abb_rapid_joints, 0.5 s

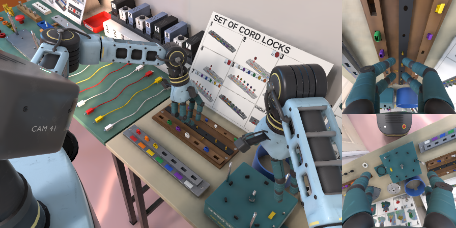R joints 89 1 -73 73 -96 106 161, 472 56 248, 0 0 -100, 0 100 0, 112, tips 19 -66 131, 19 66 131, -19 66 131, -19 -66 131. L joints 56 77 -72 88 -78 65 26, 470 398 53, 12 -33 -94, 93 37 -1, 12, tips 18 14 131, 19 -14 131, -19 -14 131, -19 14 131. Torso joints 680. Base. Camera 158 -196 791, 26 63 -73, 92 -40 -2
T_ROB_R: MoveAbsJ [89.0,1.0,-73.2,72.6,-96.3,105.7,160.6], vmax, fine, tool0;
T_ROB_R: g_MoveTo 111.7;
T_ROB_R: Set_thumb [18.6,-65.8,131.2];
T_ROB_R: Set_index [18.6,65.7,131.2];
T_ROB_R: Set_middle [-18.6,65.7,131.2];
T_ROB_R: Set_ring [-18.6,-65.7,131.2];
T_ROB_L: MoveAbsJ [56.3,76.9,-72.3,88.3,-78.0,64.9,26.3], vmax, fine, tool0;
T_ROB_L: g_MoveTo 12.3;
T_ROB_L: Set_thumb [18.4,14.2,130.8];
T_ROB_L: Set_index [18.6,-14.3,131.0];
T_ROB_L: Set_middle [-18.6,-13.9,130.8];
T_ROB_L: Set_ring [-18.6,14.0,131.5];
Set_torso [679.6];
Set_base [0.0,0.0,0.0];

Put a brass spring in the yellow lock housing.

T_ROB_R: MoveAbsJ [89.0,0.9,-73.2,72.5,-96.3,105.7,160.6], vmax, fine, tool0;
T_ROB_L: MoveAbsJ [57.1,75.5,-73.0,86.0,-78.6,64.7,25.8], vmax, fine, tool0;
T_ROB_L: g_MoveTo 12.1;
T_ROB_L: Set_thumb [18.4,14.5,131.4];
T_ROB_L: Set_index [18.6,-13.6,131.3];
T_ROB_L: Set_middle [-18.6,-14.0,130.8];
T_ROB_L: Set_ring [-18.6,13.5,131.4];
Set_base [-0.1,0.0,0.0];
